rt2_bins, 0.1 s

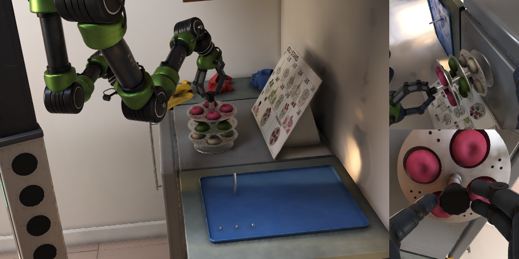R 539 120 1049, -1 0 -100, -99 -11 1, 35, tips 0 -27 146, 12 26 147, -12 25 147. L 345 299 985, 18 -92 -35, 30 39 -87, 126, tips 0 75 145, 12 -74 147, -12 -74 147. Base. Camera -230 -1378 1704, 38 82 -42, 89 -45 -7

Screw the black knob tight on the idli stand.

0 128 128 128 128 128 128 195 128 132 128 128 123 128 128 124 128 128 128 128 128 128 128 0 128 128 128 128 128 128 128 128 128 128 128 128
